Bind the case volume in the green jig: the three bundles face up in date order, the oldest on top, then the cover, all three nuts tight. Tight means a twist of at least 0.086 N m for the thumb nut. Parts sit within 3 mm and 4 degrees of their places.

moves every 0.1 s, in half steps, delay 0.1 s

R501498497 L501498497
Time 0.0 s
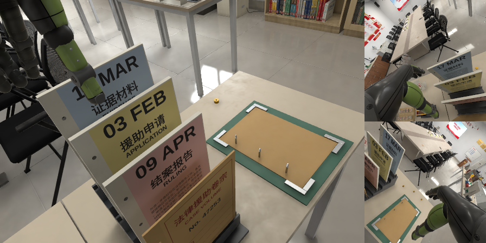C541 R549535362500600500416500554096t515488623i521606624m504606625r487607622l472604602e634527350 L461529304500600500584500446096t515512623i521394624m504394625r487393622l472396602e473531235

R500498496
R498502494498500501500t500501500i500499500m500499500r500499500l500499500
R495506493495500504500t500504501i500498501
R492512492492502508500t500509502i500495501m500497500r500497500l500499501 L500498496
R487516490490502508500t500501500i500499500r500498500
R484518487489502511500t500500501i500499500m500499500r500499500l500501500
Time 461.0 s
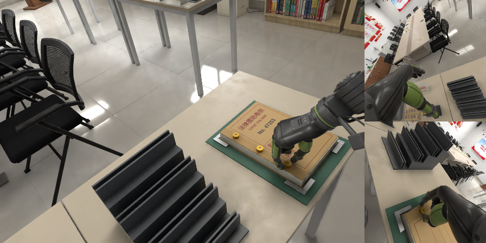C541 R543629347500600500402500518002t502534624i528558625m506545570r490541562l479540556e631543363 L461506304500600500584500446096t515512623i521394624m504394625r487393622l472396602e471508234

Rt511515497i493484495
Rt513515497i492484494
Rt514509498i494489495
Rt515510498i496489495
Rt516511497
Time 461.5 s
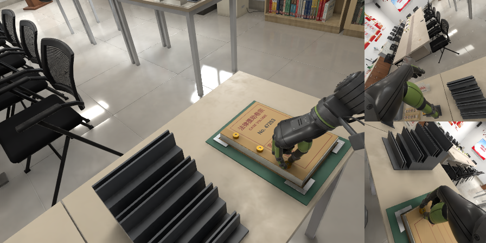C541 R543629347499600500402499518000t504537624i523555625m506545570r490541562l479540556e631543363 L461506304500600500584500446096t515512623i521394624m504394625r487393622l472396602e471508234

Rt516513495i497488494
Rt515514494i496487493
Rt515515494i496486493
hold
Rt514517494i498484493
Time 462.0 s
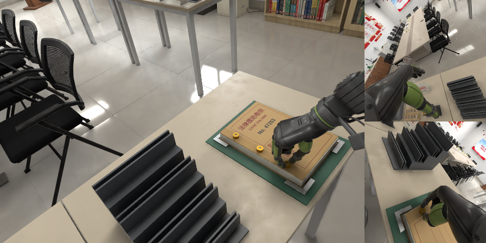C541 R543629347499600500402500518001t506535623i520557625m506545570r490541562l479540556e631543363 L461506304500600500584500446096t515512623i521394624m504394625r487393622l472396602e471508234

hold
Rt509496501i496504500
Rt509494500i499506500
Rt507495500i500506500
Rt498498500i505503500
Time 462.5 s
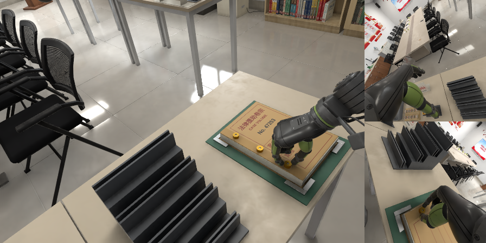C541 R543630347500600500402500518009t515529623i516562625m506545570r490541562l479540556e631543363 L461506305500600500584500446096t515512623i521394624m504394625r487393622l472396602e471508235

Rt491502500i510499500
Rt488506500i512495500
Rt491508500i508493500
Rt499510500i501491499
Rt509513498i495486496
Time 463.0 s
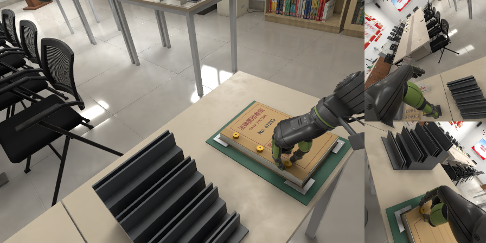C541 R543629347500600500402500518000t502536624i528557625m506545570r490541562l479540556e631543363 L461506304500600500584500446096t515512623i521394624m504394625r487393622l472396602e471508234

Rt514516497i493483494
Rt515510498i494488496
Rt515510498i494489495
Rt514511497i493488494
Rt514514495
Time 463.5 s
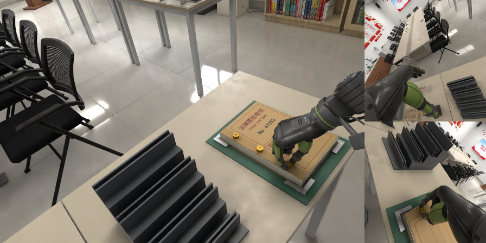C541 R543629347499600500402500518000t508535625i525554625m506545570r490541562l479540556e631543363 L461506304500600500584500446096t515512623i521394624m504394625r487393622l472396602e471508234

Rt513516494
Rt513517493i497486493
Rt512518493i497485493
Rt512519493
hold
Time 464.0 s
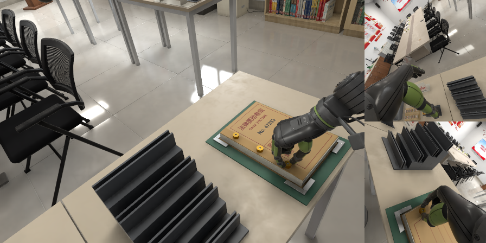C541 R543630347499600500402499518003t509533624i518557625m506545570r490541562l479540556e631544363 L461506304500600500584500446096t515512623i521394624m504394625r487393622l472396602e471508234

Rt507499500i498502500
Rt507496500i498505500
Rt507496500i499506500
Rt500498500i502503500
Rt492501500i508500500
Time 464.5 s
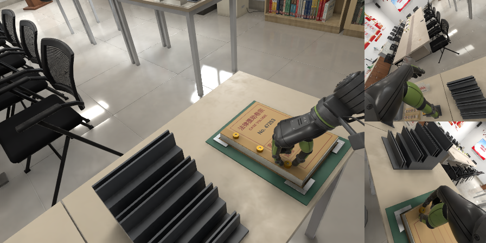C541 R543630347499600500402500518010t515529624i516563625m506545570r490541562l479540556e631543363 L462506305500600500584500446096t515512623i521394624m504394625r487393622l472396602e471508234

Rt488504500i512496500
Rt489507500i511494500
Rt496508499i505492499
Rt505512499i497488497
Rt512515497i492484494
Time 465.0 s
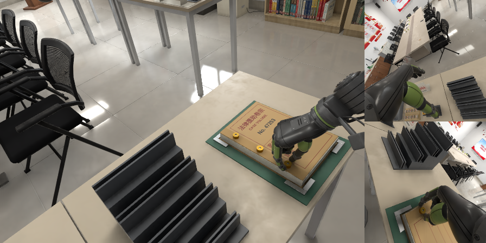C541 R543629347500600500402500518000t503537624i528554625m506545570r490541562l479540556e631543363 L461506304500600500584500446096t515512623i521394624m504394625r487393622l472396602e471508234

Rt516511498i493488495
hold
Rt515511497
Rt513513496i495489495
Rt512515495i495488494
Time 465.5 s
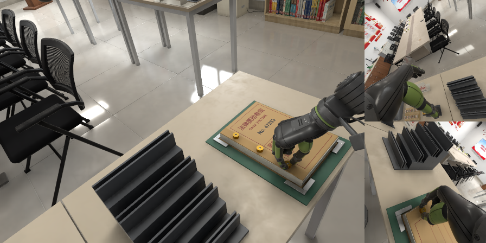C541 R543629346500600500402500518000t508535625i524554625m506545570r490541562l479540556e631543363 L461506304500600500584500446096t515512623i521394624m504394625r487393622l472396602e471508234

Rt512516494
Rt512518493
hold
Ri499484493
Rt506500500i496502500
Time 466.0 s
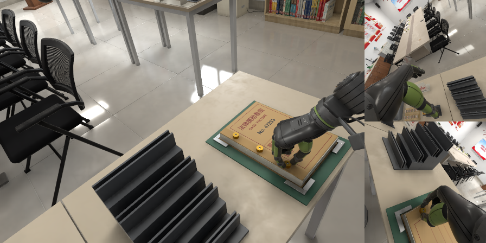C541 R543630347499600500402499518002t510533624i520557625m506545570r490541562l479540556e631543363 L461506305500600500584500446096t515512623i521394624m504394625r487393622l472396602e471508234

Rt506497500i496504500
Rt506495500i497506500
R501498497t502497499i500504499
Rt494499500i505501500
Rt489503500i510497500
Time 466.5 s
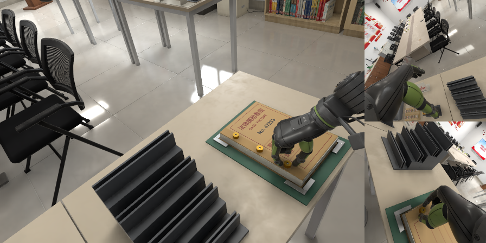C541 R543630347499600500402499518011t514528624i518564625m506545570r490541562l479540556e631543363 L461506304500600500584500446096t515512623i521394624m504394625r487393622l472396602e471508234

Rt487507500i511494500
Rt492508500i507493500
Rt501510499i500491498
Rt510514498i494486496
Rt514516497i493484494
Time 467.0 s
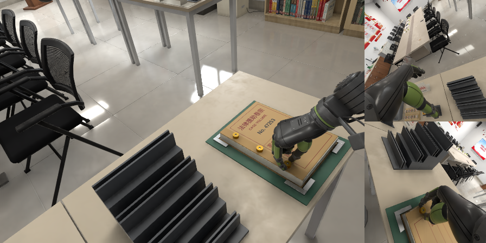C541 R543630347500600500402500518000t503537624i527555625m506545570r490541562l479540556e631544363 L461506304500600500584500446096t515512623i521394624m504394625r487393622l472396602e471508234

Rt515510498i494488496
Ri495489495
Rt515511496i495488494
Rt511512495
Rt509513494i497490495
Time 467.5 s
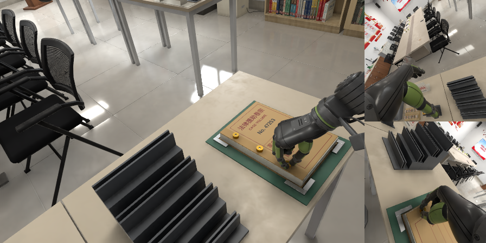C541 R543630346499600500402500518000t515537624i523551624m506545570r490541562l479540556e631544363 L461506304500600500584500446096t515512623i521394624m504394625r487393622l472396602e471508234

Rt506514494i496490495
Rt503514494
hold
hold
Rt493486504i497509502
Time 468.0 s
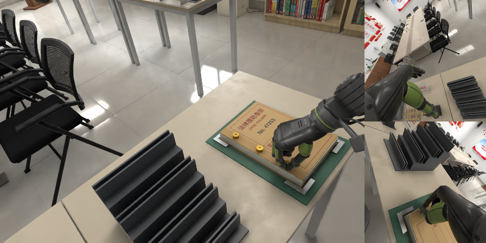C541 R543630345499600499402500518000t523546620i518551623m506545570r490541562l479540556e630544363 L461506304500600500584500446096t515512623i521394624m504394625r487393622l472396602e471508234

Rt493483504i497513502
Rt493483503
Rt493492501i502510502
Rt490499500i507507502
Rt487505500i510503502
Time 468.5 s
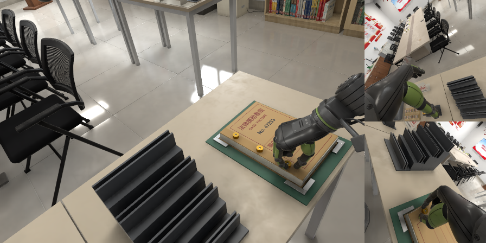C541 R544630346500600499402500518006t512529624i520556624m506545570r490541562l479540556e631544363 L462506304500600500584500446096t515512623i521394624m504394625r487393622l472396602e471508235

Rt489507500i510501502
Rt497509499i503493499
Rt507513498i496488496
Rt513516497i492483494
Rt515510499i493488496
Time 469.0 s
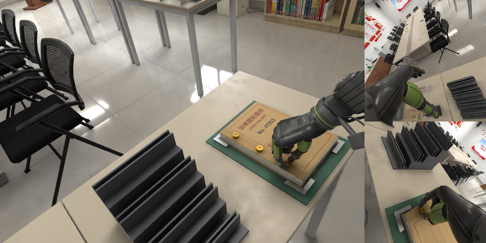C541 R543630347500600500402500518000t504538623i527554624m506545570r490541562l479540556e631544363 L461506304500600500584500446096t515512623i521394624m504394625r487393622l472396602e471508234

Rt515509498
Rt516510497i495488494
Rt516512496i496487494
Rt515513495i496486493
Rt515514495
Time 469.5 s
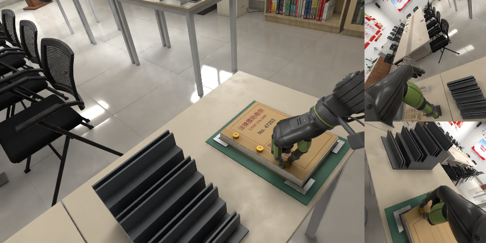C541 R543630347499600500402499518000t506537623i522556625m506545570r490541562l479540556e631543363 L461506305500600500584500446096t515512623i521394624m504394625r487393622l472396602e471508234

Rt514515494i497485493
hold
hold
Rt509495501i496502500
Rt508490502i497506500
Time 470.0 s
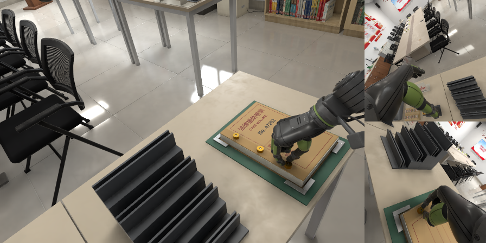C541 R543629348499600501402499518000t509540622i518557625m506545570r490541562l479540556e631543363 L461506305500600500584500446096t515512623i521394624m504394625r487393622l472396602e471508234

R502500488t507488502i498507500
Rt504492502i502505500
Rt495499500i507502500
Rt489504500i511497500
Rt488507500i511494500
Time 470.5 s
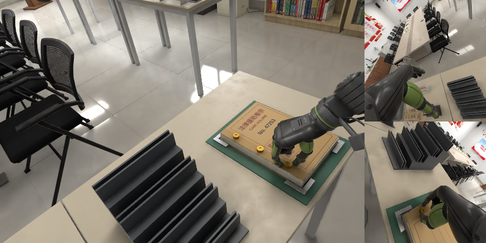C541 R543630347500600500402500518009t509530624i523563625m506545570r490541562l479540556e631544363 L461506304500600500584500446096t515512623i521394624m504394625r487393622l472396602e471508234

Rt494508500i506493500
Rt503511499i498489498
Rt511515497i493485495
Rt513515497i492484494
Rt515509498i494488495
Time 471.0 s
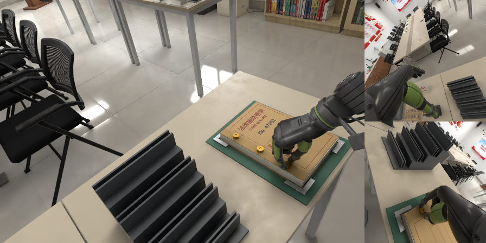C541 R543630347499600500402500518000t504539624i525555625m506545570r490541562l479540556e631544363 L461506304500600500584500446096t515512623i521394624m504394625r487393622l472396602e471508234

Rt515509498i495488495
Rt515511497
Rt514512496i496487494
Rt514513495i496486493
Rt514514494
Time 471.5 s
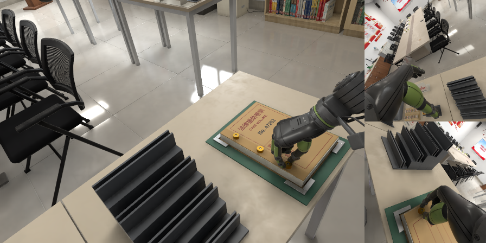C541 R543630347499600500402499518000t508539623i520555625m506545570r490541562l479540556e631544363 L461506305500600500584500446096t515512623i521394624m504394625r487393622l472396602e471508234

Rt513513494
hold
hold
Rt505490502i498506501
Rt505485503i498509501
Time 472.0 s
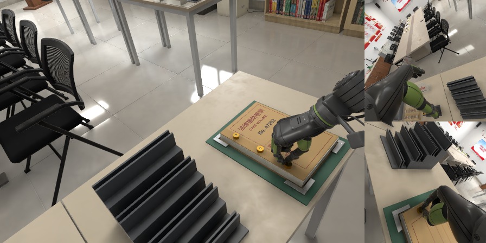C541 R543629348499600501402499518000t511543620i517555624m506545570r490541562l479540556e631543363 L461506305500600500584500446096t515512623i521394624m504394625r487393622l472396602e471508234

Rt504485503i499509501
Rt500490502i505505500
Rt493497502i509499500
Rt489505501i512495500
Rt491507500i508493500
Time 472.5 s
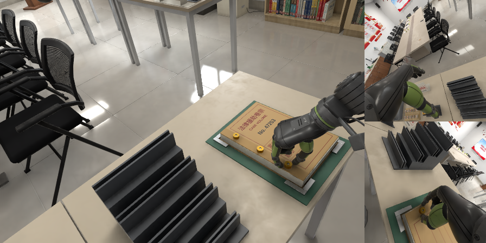C541 R543630347500600500402500518007t506531624i525562625m506545570r490541562l479540556e631544363 L461506304500600500584500446096t515512623i521394624m504394625r487393622l472396602e471508234

Rt500510500i502491499
Rt508514498i495486496
Rt513516497i492483494
Rt514508499i494489496
Rt514508498
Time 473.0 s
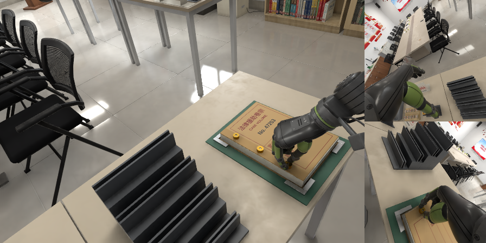C541 R543630347499600500402500518000t505540624i525553625m506545570r490541562l479540556e631544363 L461506304500600500584500446096t515512623i521394624m504394625r487393622l472396602e471508234

Rt514509497
Rt514510496i496488494
Rt513512495i495487493
Rt513513495
Rt513513494
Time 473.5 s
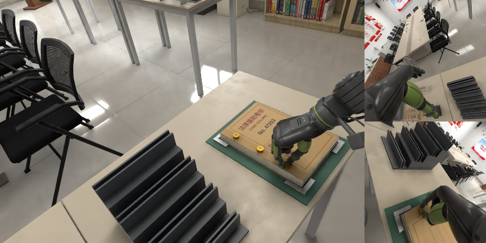C541 R543630347499600500402499518000t508538623i520556625m506545570r490541562l479540556e631544363 L461506305500600500584500446096t515512623i521394624m504394625r487393622l472396602e471508234

Rt513514494
hold
Rt505491503i498505501
Rt504487503i497508501
Rt505486503i498509501
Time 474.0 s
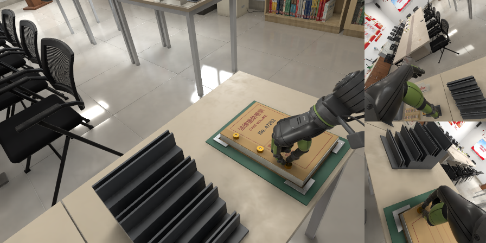C541 R543629348499600500402499518000t511538622i516558625m506545570r490541562l479540556e631543363 L461506305500600500584500446096t515512623i521394624m504394625r487393622l472396602e471508234

Rt502491501i502505500
Rt494499500i508501500
Rt488504500i511496500
Rt488507500i511494500
Rt496508500i505492499
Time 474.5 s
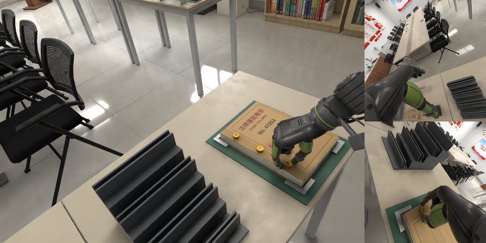C541 R543630347500600500402500518005t504532624i527560625m506545570r490541562l479540556e631544363 L461506304500600500584500446096t515512623i521394624m504394625r487393622l472396602e471508234

Rt505512498i497488497
Rt512515497i492484494
Rt515510499i493488496
Rt515509499
Rt515510497i496488495
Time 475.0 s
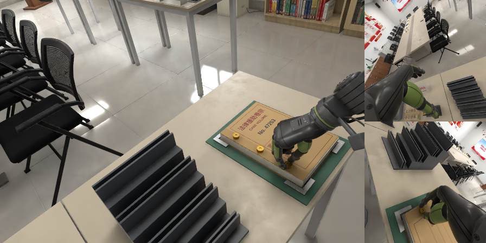C541 R543630347499600500402499518000t506537624i524555626m506545570r490541562l479540556e631544363 L461506304500600500584500446096t515512623i521394624m504394625r487393622l472396602e471508234

Rt514511496i496488494
Rt514512495i496487493
Rt514513495i496486493
Rt513514494
Ri498484493
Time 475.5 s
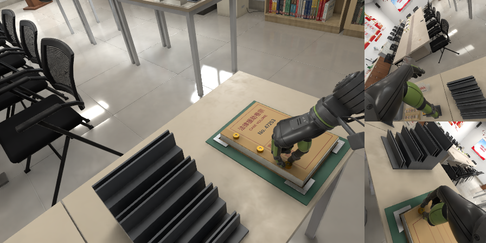C541 R543630347499600500402499518000t507537623i520557625m506545570r490541562l479540556e631544363 L461506305500600500584500446096t515512623i521394624m504394625r487393622l472396602e471508234

Rt514515494
Rt507493502i497504501
Rt505489503i498507501
Rt505486503i498509501
Rt504489502i501506500
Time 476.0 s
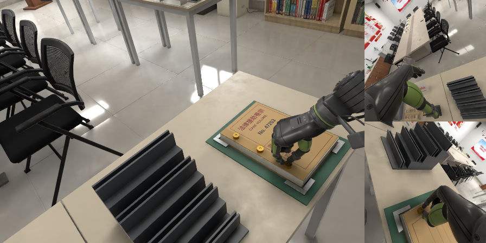C541 R543629347499600500402499518001t511537622i516560625m506545570r490541562l479540556e631543363 L461506304500600500584500446096t515512623i521394624m504394625r487393622l472396602e471508234

Rt499492502i506503500
Rt491501500i510498500
Rt488506500i512494500
R501496497t492508500i507493500
Rt501510500i500490499
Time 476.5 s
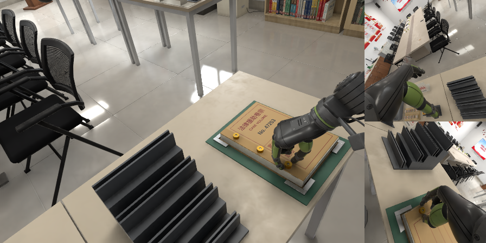C541 R543630347500600500402500518005t504532624i527560625m506545570r490541562l479540556e631544363 L461506304500600500584500446096t515512623i521394624m504394625r487393622l472396602e471508234

Rt510514498i494486496
Rt513515497i492483494
Rt515509498i494488495
Rt515509498
Ri496488495
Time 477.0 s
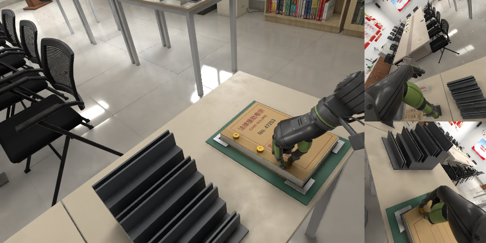C541 R543629347499600500402499518000t506537624i525555626m506545570r490541562l479540556e631543363 L461506304500600500584500446096t515512623i521394624m504394625r487393622l472396602e471508234

Rt514511497i496487494
Rt514512496
Rt514513495i496486493
hold
Rt514513495
hold
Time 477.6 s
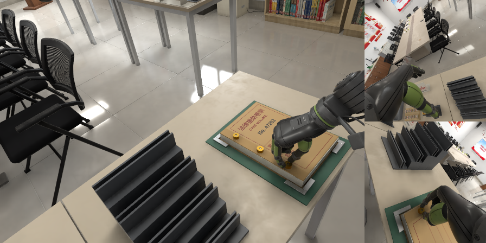C541 R543629347499600500402499518000t507537623i521557625m506545570r490541562l479540556e631543363 L461506305500600500584500446096t515512623i521394624m504394625r487393622l472396602e471508234

Rt504495501i499503500
Rt503492501i501506500
Rt502492501
Rt500496501i504502500
Rt495501500i506498500
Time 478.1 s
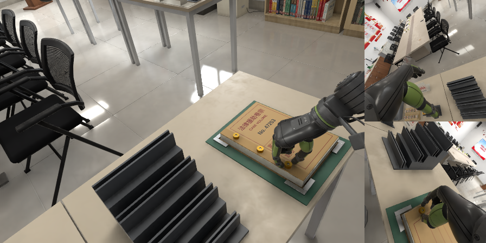C541 R543629347499600500402499518009t509530624i522562625m506545570r490541562l479540556e631543363 L461506304500600500584500446096t515512623i521394624m504394625r487393622l472396602e471508234

Rt493505500i507496500
Rt493506500i505495500
Rt500508500i501493499
Rt508512499i495488497
Rt514515497i492484494
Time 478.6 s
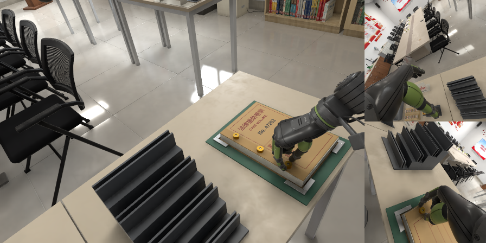C541 R543630347500600500402500518000t504538624i528554625m506545570r490541562l479540556e631543363 L461506304500600500584500446096t515512623i521394624m504394625r487393622l472396602e471508234

Rt515509498i493488495
hold
Ri496489495
Rt514510498
Ri497488495
